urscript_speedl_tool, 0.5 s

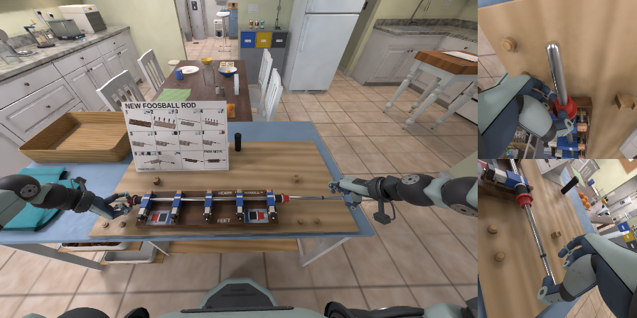R 333 477 261, 0 100 -1, -52 1 85, 24, tips 14 14 91, 14 65 92, 5 36 62, -8 34 55. L -383 528 281, 77 30 56, -1 -88 48, 8, tips 15 -25 89, 15 -53 90, 6 -38 53, -8 -36 47. Base. Camera 1410, 0 73 68, 100 0 0

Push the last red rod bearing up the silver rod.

speedl(in_tool([0.000, 0.000, 0.000, 0.00, 0.00, 0.00]), a=5) # right
rq_move(156) # right
set_thumb([0.002, -0.015, 0.018]) # right
set_index([-0.002, 0.021, 0.020]) # right
set_middle([0.000, 0.000, 0.000]) # right
set_ring([0.000, 0.000, 0.000]) # right
speedl(in_tool([0.000, 0.000, 0.000, 0.00, 0.00, 0.00]), a=5) # left
rq_move(255) # left
set_thumb([0.001, -0.002, 0.001]) # left
set_index([0.001, 0.002, 0.001]) # left
set_middle([0.000, 0.000, 0.000]) # left
set_ring([0.000, -0.003, -0.003]) # left
set_base([0.000, 0.000, 0.000])
